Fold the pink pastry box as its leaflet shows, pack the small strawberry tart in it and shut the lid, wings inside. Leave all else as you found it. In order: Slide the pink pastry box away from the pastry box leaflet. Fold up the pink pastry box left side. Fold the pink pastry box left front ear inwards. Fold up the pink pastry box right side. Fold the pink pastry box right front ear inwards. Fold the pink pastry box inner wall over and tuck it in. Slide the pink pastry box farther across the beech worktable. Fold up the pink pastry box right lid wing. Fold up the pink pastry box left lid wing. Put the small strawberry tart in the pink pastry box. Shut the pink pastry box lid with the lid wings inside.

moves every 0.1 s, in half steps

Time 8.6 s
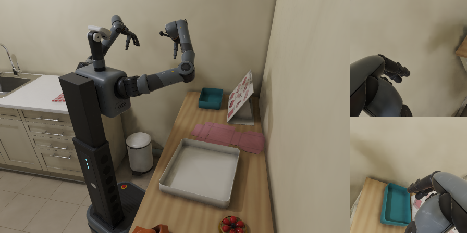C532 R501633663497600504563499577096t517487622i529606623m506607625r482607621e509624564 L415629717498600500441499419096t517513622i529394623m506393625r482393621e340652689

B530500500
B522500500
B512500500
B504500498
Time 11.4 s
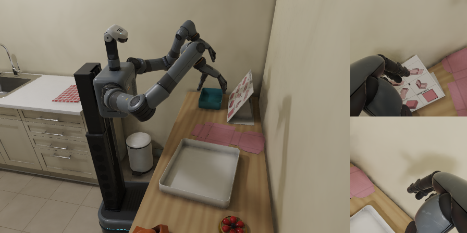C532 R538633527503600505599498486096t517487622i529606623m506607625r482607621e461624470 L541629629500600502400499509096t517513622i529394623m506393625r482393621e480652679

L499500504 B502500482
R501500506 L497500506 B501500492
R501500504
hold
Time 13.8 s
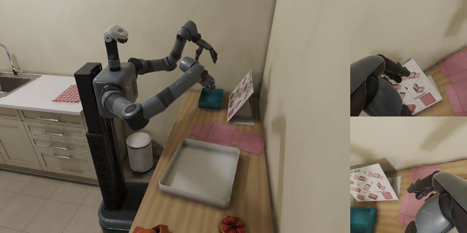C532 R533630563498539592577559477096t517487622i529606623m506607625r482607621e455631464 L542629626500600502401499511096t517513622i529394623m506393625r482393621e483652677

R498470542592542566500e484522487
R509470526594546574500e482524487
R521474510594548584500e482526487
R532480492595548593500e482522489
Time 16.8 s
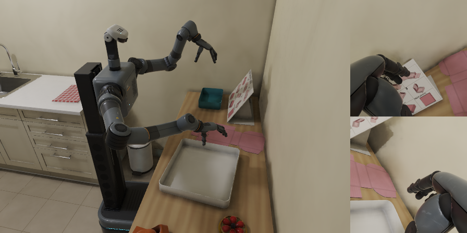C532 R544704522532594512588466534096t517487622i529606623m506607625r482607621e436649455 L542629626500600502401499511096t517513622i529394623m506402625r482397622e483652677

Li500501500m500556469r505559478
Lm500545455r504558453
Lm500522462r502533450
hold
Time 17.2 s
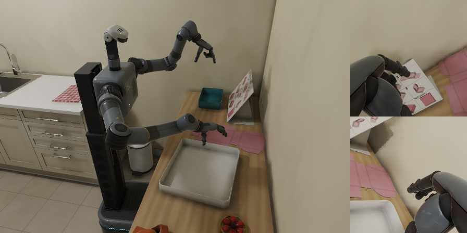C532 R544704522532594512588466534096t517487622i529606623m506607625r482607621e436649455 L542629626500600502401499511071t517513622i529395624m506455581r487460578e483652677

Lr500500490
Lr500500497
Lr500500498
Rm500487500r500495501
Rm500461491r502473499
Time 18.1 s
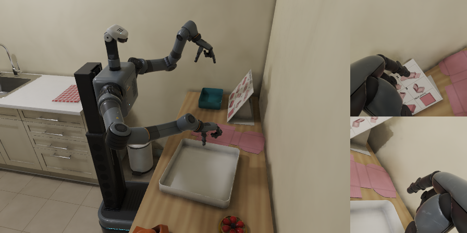C532 R544704522532594512588466534071t517487622i529605624m506544578r487540572e436649455 L542629626500600502401499511071t517513622i529395624m506456575r487460567e483652677

Rr500499491
Rr500500497
R501502508t500504501i499491501 L504512501500504500500t500496501i499509501e492504509
R502508525502502502500t500510502i499485502 L514544499498516498500t500490502i499515502e472514530
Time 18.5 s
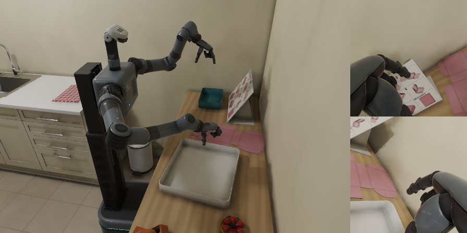C532 R544704523532594512588466534066t517490623i528599624m506544575r487540567e436650455 L542631626500600502401500514065t517510623i528401624m506456575r487460567e482652678

R502514543501504504500t500510501i499485497 L527576499497528495500t500490501i499515497e453522548
R506516558499504506500t500511500i499487491 L537600499495538495500t500489500i499513491e450538540
R508518567501504506500t500511495i499488485 L542612495495542495500t500489495i499512485
R509520571501504506500t500513488i500493490 L544616494493544493500t500487488i500507490e470574499
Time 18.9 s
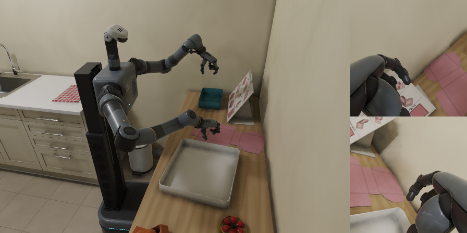C532 R545708536528595512590470531040t517505621i527579613m506544575r487540567e444656459 L549652625503600498409504541039t517495621i527421613m506456575r487460567e473660685

R508524567501504506500t500512485i500497493 L544616494493544493500t500488485i500503493e475574489
R509520561501504506500t500509495i500497499m500500499 L544614492495544493500t500491495i500503499m500500499e482560485
R506520556501504506500t500497502i500500499 L544614492495544493500t500503502i500500499
R504522558501504504500t500500498 L542616495495542493500t500500498
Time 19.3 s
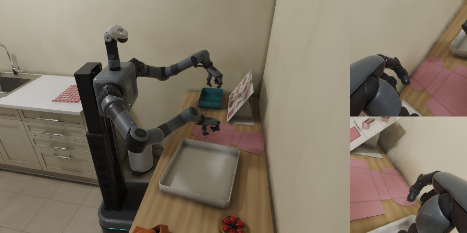C532 R546713549523597512593474528031t517513614i527577610m506544575r487540566e453663467 L559677624506600492427510568031t517487614i527423610m506456575r487460567e470673681

R504522558501504504500t501507497i500494498m500500498r500500499 L537614497495542493500t501493497i500506498m500500498r500500498
R504524556501504504500t500499498i500500499m500500501r500500501 L535610496493542493500t500501498i500500499m500500501r500500501
R505530552499504504500t500498500i500499500m500500501r500500501 L535608496495540493500t500502500i500501500m500500501r500500501
R504536547499504504500t499499498i500503501e526522537 L533608498495536493500t499501498i500497501r500500501
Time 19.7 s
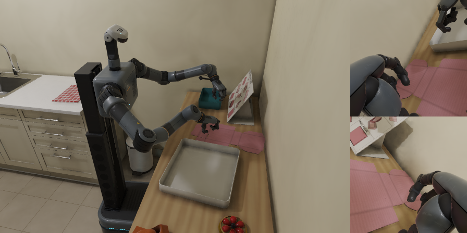C532 R547719561520597511594477525030t517514611i527576609m506544575r487540567e459670475 L566701623507599486452516586029t517486611i527424609m506456575r487460567e472679675

R503538539t500501497 L527604497497532493500t500499497
R503540529502502502500i500501500 L519596497499524494500i500499500
R500540520 L513582496499516496500
R500534510 L509566498498508498500
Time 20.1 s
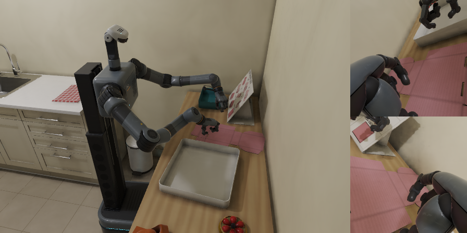C532 R548727567519598511595479524029t517516608i527577609m506544575r487540567e462675481 L570721623508598483467519592028t517484608i527423609m506456575r487460567e476681667

R499526504 L507548497500504498500
R500514500 L502526500
hold
hold
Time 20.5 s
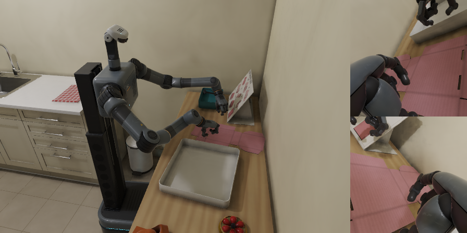C532 R548730567519598511595479524029t517516608i527577609m506544575r487540567e462677483 L571726623508598483468519593028t517484608i527423609m506456575r487460567e477682664

hold
hold
R498534502 L499532496
R498568502500500498500 L498566491498500502500
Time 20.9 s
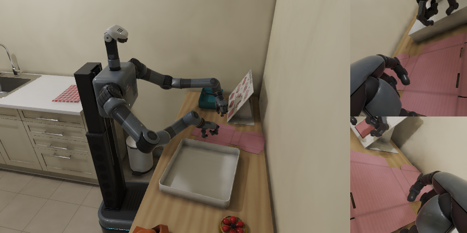C532 R547735567519598511595479524029t517516608i527577609m506544575r487540567e461678483 L570730623508598483468519593028t517484608i527423609m506456575r487460567e477682664

R498582500 L498582491
R498578498e487532518 L499578494498500500500
R498564498 L499564496
R498544500 L496546497
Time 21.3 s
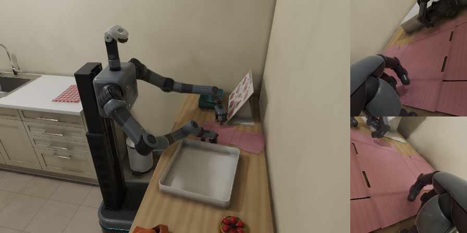C532 R548750567520597511595478524029t517516608i527577609m506544575r487540567e458685487 L570745621508598481468520592028t517484608i527423609m506456575r487460567e479685658

R498522500 L498524500
R498512502 L496512497
R506512513 L495512485
R512512525 L491512474
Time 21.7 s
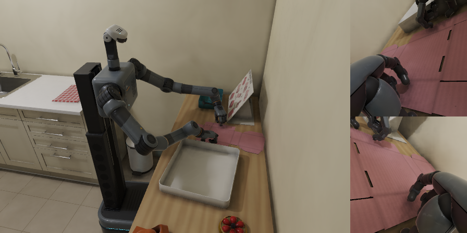C532 R548750568520597512595478524028t516516607i527577609m506544575r487540567e459686489 L569746619508598482468520593028t516484607i527423609m506456575r487460567e479685656

R511512520 L492514478
R504512511 L494514491
R492512511500498498500t504499501 L486514499t503500501
R480512519500496498500 L474514507498498502500
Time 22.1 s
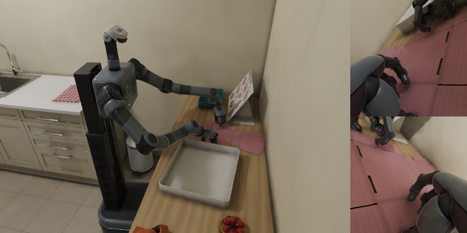C532 R548750570520597511594478525028t514516607i527577609m506544575r487540567e460687491 L567746619509598483468519593028t514484607i527423609m506456575r487460567e477687658

R464512528500494498500t506499501 L456514518498494502500t505501501
R448512537502494498500t507498501e484514499 L442514526496492501500t506501501
R440512540502492500500e482514497 L433514531496492501500t507501501
R440514542502490500500t508498501e480518498 L431514532498492502500
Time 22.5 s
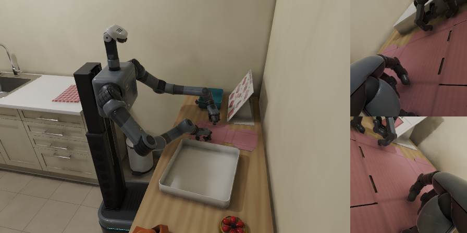C532 R537750576519597512593478531028t514516607i527577609m506544575r487540567e457688489 L556746625510598483463519591028t515484607i527423609m506456575r487460567e465693667

R444512541500492500500e480520500 L436516529497494504500t507501501
R446512539502492500500t508499501e481518503 L440516526495494503500
R455512535502494498500t508499501e483516503 L450516519495494503500
R467512526502496498500t509499501e487516506 L459516513t507501501
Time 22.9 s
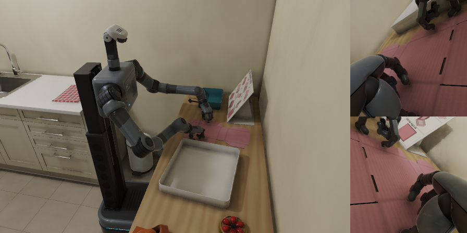C532 R528750582519597513591478536029t516515608i527577609m506544575r487540567e455690488 L546746631510598484460519590028t516484607i527423609m506456575r487460567e452695675

R480512519 L475516504
R492512511 L488514500498498502500
R492508499t508499501 L497510508t507501501
R493500484 L507502518t507501501
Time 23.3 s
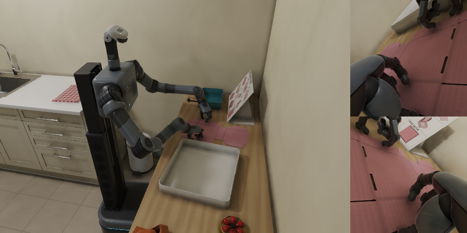C532 R525750582518597514590478537029t521515608i527577609m506544575r487540567e454690487 L545746633510598484460519589027t520483607i527423609m506456575r487460567e449695677

R521476475500502500500 L533480508498498502500
R550452471498502502500t502499501 L556460492500498502500
R542460479t496501500 L545466486t496500500
Rt494501499 L518488493502500500500t494500499
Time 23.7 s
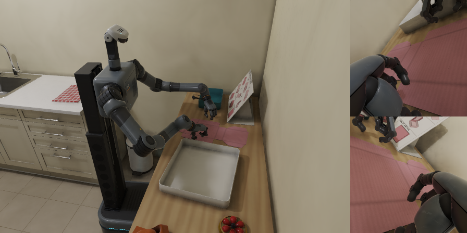C532 R532743577517598513591479536029t524515609i527577609m506544575r487540567e456685485 L553740632509598483458519589029t523485608i527423609m506456575r487460567e457692675

Rt494501499
R496496501
Lt499500500
Rt499500500
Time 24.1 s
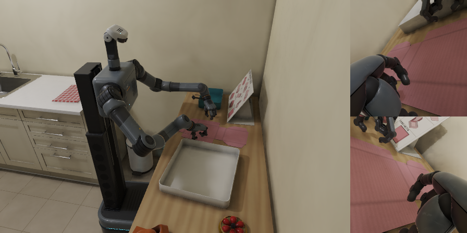C532 R532743577517598513591479536028t518516608i527577609m506544575r487540567e456685484 L553740632509598484459518589028t518484608i527423609m506456575r487460567e457692675

R502504498
R502502498 L502500498
L500500498
R500500500
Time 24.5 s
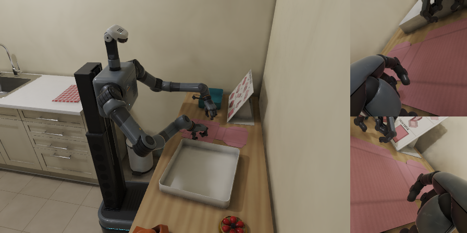C532 R533743577517598513591479536028t517516608i527577609m506544575r487540567e456685484 L554740632509598484459518589028t517484608i527423609m506456575r487460567e458692675

hold
hold
R515484517499500506500t500494506i500505506 L518506491
R532470538496500509500t500490512i501508512e553472534 L533512484
R550472558494500513500 L538512482
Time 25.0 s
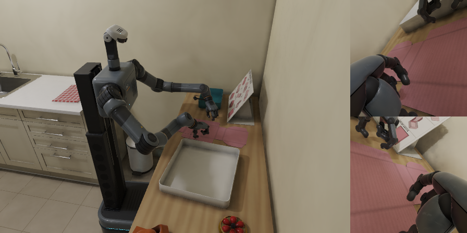C532 R535741579515598513591481536033t517513612i527580613m506544575r487540567e462682488 L556741631509598484459518589028t517484608i527423609m506456575r487460567e461692672

R559488566491500517500i500505505 L531510485498502500500
R555500565493500517500t500498502 L516506493
R545512555494500513500 L503502496500500500500
R530524538496500509500 L498498500
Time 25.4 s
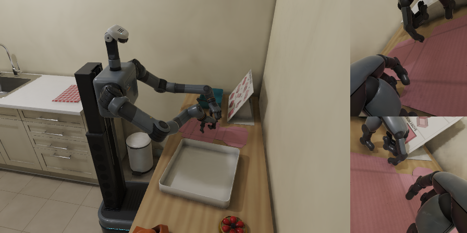C532 R547740593502600507593496537044t517505620i527587621m506544575r487540567e474677506 L561743628509598483459519589028t517484608i527423609m506456575r487460567e466691669

R516532521
R509536506500502502500
R504534499
R502534498
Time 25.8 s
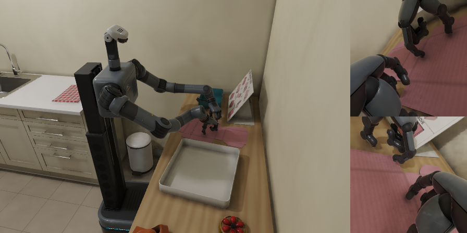C532 R549747596499600506593499536044t517505620i527587621m506544575r487540567e475679513 L561743628509598483459519589028t517484608i527423609m506456575r487460567e465691669

R500530500
R498532498t500502500
Ri500500501
Rt501502500
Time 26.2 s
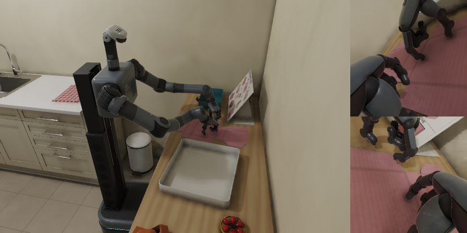C532 R549747596499600506593499536045t516504620i527587621m506544575r487540567e475679514 L560742628509598484459519589028t517484608i527423609m506456575r487460567e466691668

R499532496498500498500
Rt501503500
hold
hold
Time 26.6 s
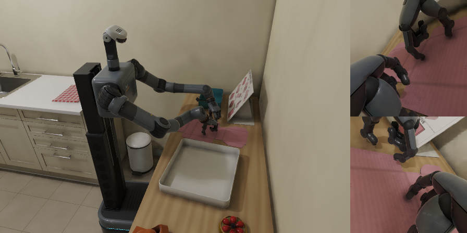C532 R549747596500600506593498537045t516505620i527588621m506544575r487540567e475679514 L560742628509598483459519589028t517484608i527423609m506456575r487460567e466691668

hold
Rt501503501 L508506503
L509506506
L509506504
Rt502502500
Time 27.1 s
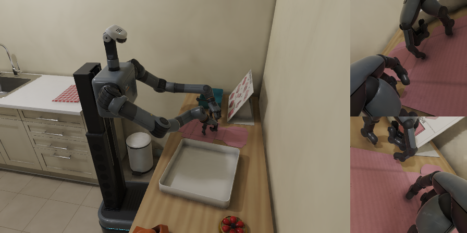C532 R549747596499600506593499537044t516505621i527588622m506544575r487540567e475679514 L561742628509598483459519589028t517484608i527423609m506456575r487460567e466691668

hold
Ri500499500
L506508501
Ri500498500 L506522501
Ri500498501 L506536499
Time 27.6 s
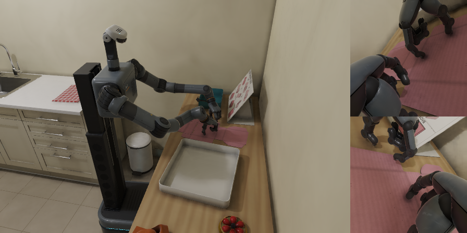C532 R549747596499600506593499537044t517505620i527588621m506544575r487540567e475679514 L561744628509598484459519589028t517484608i527423609m506456575r487460567e466691668

L506530499
Rt502502499 L504516499
Ri500498500 L499514484
Ri500497500 L494514468
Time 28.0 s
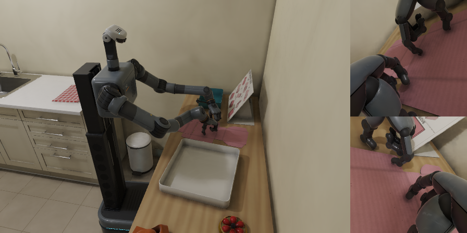C532 R549747596500600506593498537045t517505620i527588622m506544575r487540567e475679514 L561746627509598484459518589028t517484607i527423609m506456575r487460567e466692667

L495514471
L497512481
L499502486496500501500t505499500
R500532498 L501490484494500499500t506498500e492500509
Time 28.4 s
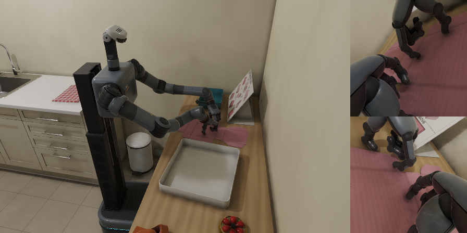C532 R549747596500600506593498537045t516504620i527587621m506544575r487540567e475679514 L560746625510598484459518590030t512486608i527423609m506456575r487460567e465693667

L501480482492500499500t507498500
Rt503504500i500498501 L499476482490500498500t508496499
Rt503505500 L498480479490500498500t509495498
L496486477t510495497
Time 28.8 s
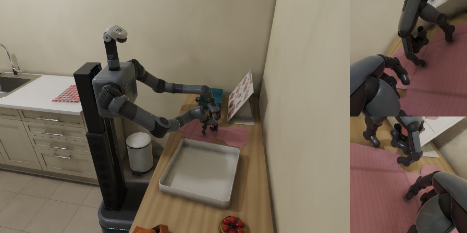C532 R549747596500600506593498537045t516504620i527587621m506544575r487540567e475679513 L560741624512597480460523589031t513487610i527423609m506456575r487460567e464692669

L498492477494498501500t510494497
Rt503506500 L499500484t511494496
Ri500499501 L508510501499500504500t511494497
L516520521503500505500t510496497
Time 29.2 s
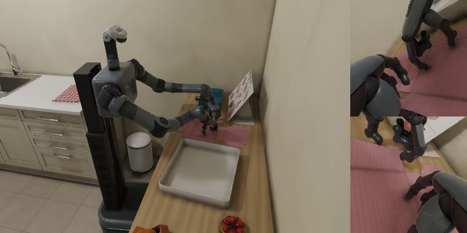C532 R549747596500600506593498537044t517505620i527587622m506544575r487540567e475679513 L560739625512597479461524589026t518482607i527423609m506456575r487460567e464692669

L516538523505498505500
R500534498 L513552519507498505500t499502500
Ri500497500 L507542505506498503500t494504502
R502534498 L501520492t495505502
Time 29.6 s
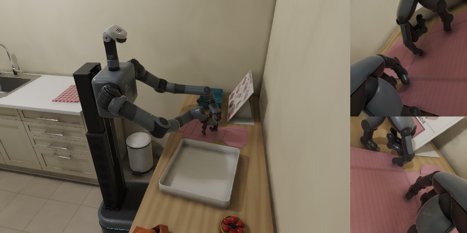C532 R549747596500600506593498537044t517506620i527588622m506544575r487540567e475679513 L561746628509598483460519589025t522481606i527423609m506456575r487460567e467691667

L497510485500500500500t494504502
Rt503503499i500496500 L497510483496500499500t495503501
L497504481492500499500
Ri500496500 L496496479488500498500
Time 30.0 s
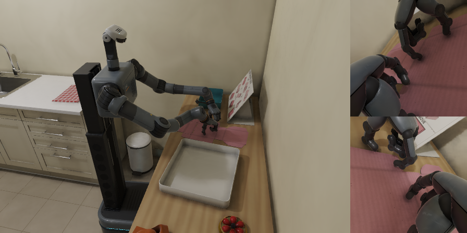C532 R549747596500600506593498537044t517506620i527588621m506544575r487540567e475679514 L560745625511598482460521589029t514485608i527423609m506456575r487460567e465692667

R500532498i500496500 L493482480485496495500t501501501
L488470486483488493500t502500500
Rt502503500 L476468487483482491500
L466474488483476491500t502499500
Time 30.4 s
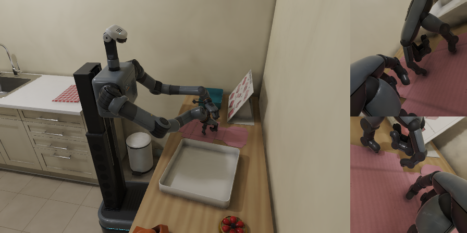C532 R549747596499600506593498537043t517506620i527588621m506544575r487540567e475679514 L556739621518594472454533583029t516486608i527423609m506456575r487460567e456697671

R500532498t502502500 L462484483487472494500t501499500
Ri500496500 L463492479494472497500
L464504475503474505500
L470514474512476512500
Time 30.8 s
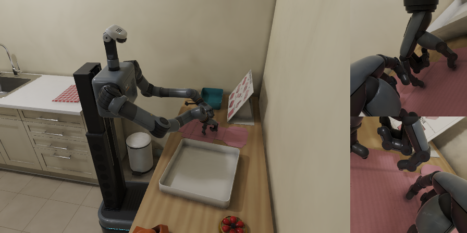C532 R549747596499600506593499537044t517506620i527587621m506544575r487540567e475679514 L547736616525593473439537571029t517485608i527423609m506456575r487460567e440702673

L483524472517486517500
Ri500496501 L493530472519494520500
L500532478519498518500
L501530482516500515500
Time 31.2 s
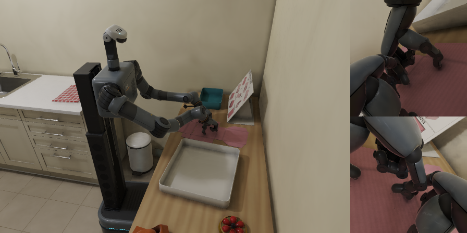C532 R549747596499600506593498537044t517506620i527587621m506544575r487540567e475679514 L544741610515598487431519570028t517485608i527423609m506456575r487460567e442704669

L502522490508502510500
Rt501502500 L506510501
L511486518488500490500
L516464533476502477500
